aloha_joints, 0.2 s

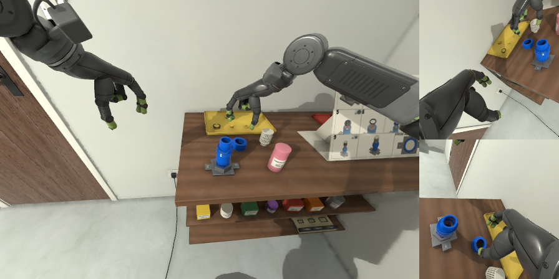R joints 130 45 -92 88 104 -69 4, 601 -172 976, 0 0 -100, 76 65 0, 60, tips 15 9 125, 24 85 125, 6 85 125, -10 40 66, -22 39 59. L joints 114 37 -54 95 83 -98 27, 551 140 1033, 0 0 -100, -87 50 0, 70, tips 15 -5 125, 24 -89 126, 6 -90 125, -10 -40 66, -21 -39 59. Torso joints 120. Base. Head -8 22. Camera 225 -12 1200, 78 -12 -61, -13 -99 4
[1.992, 0.644, -0.944, 1.665, 1.443, -1.706, 0.473, 0.73, 0.015, -0.005, 0.125, 0.024, -0.089, 0.126, 0.006, -0.090, 0.125, -0.010, -0.040, 0.066, -0.021, -0.039, 0.059, 2.277, 0.784, -1.609, 1.528, 1.823, -1.204, 0.068, 0.63, 0.015, 0.009, 0.125, 0.024, 0.085, 0.125, 0.006, 0.085, 0.125, -0.010, 0.040, 0.066, -0.022, 0.039, 0.059, 0.120, 0.000, 0.000, 0.000, -0.132, 0.386]

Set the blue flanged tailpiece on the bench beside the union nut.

[1.993, 0.643, -0.943, 1.666, 1.444, -1.707, 0.474, 0.73, 0.015, -0.004, 0.125, 0.024, -0.089, 0.126, 0.006, -0.090, 0.125, -0.010, -0.040, 0.066, -0.021, -0.038, 0.059, 2.284, 0.779, -1.564, 1.562, 1.881, -1.239, 0.007, 0.58, 0.015, 0.014, 0.125, 0.024, 0.082, 0.125, 0.006, 0.082, 0.125, -0.010, 0.040, 0.065, -0.021, 0.039, 0.058, 0.120, 0.000, 0.000, 0.000, -0.132, 0.386]
